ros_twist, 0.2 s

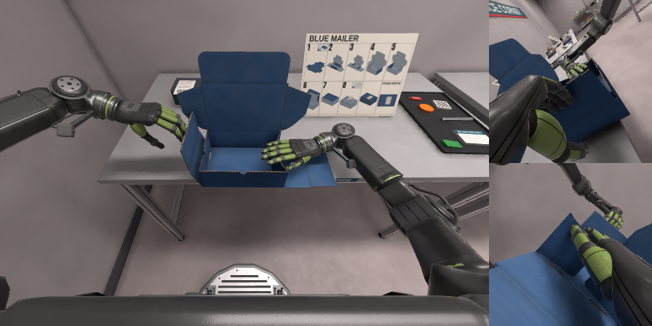R 451 -125 821, -15 61 -78, -27 73 63, 30, tips 55 104 74, 27 144 96, 5 153 101, -17 144 98, -40 123 85. L 452 209 954, 1 -42 -91, -1 91 -42, 60, tips 15 -9 124, 21 -84 125, 4 -85 125, -12 -85 122, -27 -87 109. Base. Head 0 52. Camera 96 1 1310, 62 0 -79, 0 -100 0

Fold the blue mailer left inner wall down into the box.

right_twist: {linear: {x: -0.001, y: -0.001, z: -0.008}, angular: {x: 0.00, y: 0.00, z: 0.00}}
right_gripper: {position: 0.026}
right_thumb: {thumb_x: 0.000, thumb_y: 0.000, thumb_z: 0.000}
right_index: {index_x: 0.000, index_y: 0.000, index_z: 0.000}
right_middle: {middle_x: 0.000, middle_y: 0.000, middle_z: 0.000}
right_ring: {ring_x: 0.000, ring_y: 0.000, ring_z: 0.000}
right_little: {little_x: 0.000, little_y: 0.000, little_z: 0.000}
left_twist: {linear: {x: 0.001, y: -0.004, z: 0.000}, angular: {x: 0.00, y: 0.00, z: 0.00}}
left_gripper: {position: 0.061}
left_thumb: {thumb_x: 0.000, thumb_y: 0.000, thumb_z: 0.000}
left_index: {index_x: 0.000, index_y: 0.000, index_z: 0.000}
left_middle: {middle_x: -0.005, middle_y: 0.003, middle_z: 0.000}
left_ring: {ring_x: 0.000, ring_y: 0.000, ring_z: 0.000}
left_little: {little_x: 0.000, little_y: 0.000, little_z: 0.000}
cmd_vel: {linear: {x: 0.000, y: 0.000}, angular: {z: 0.00}}
head: {pan: 0.00, tilt: 0.00}
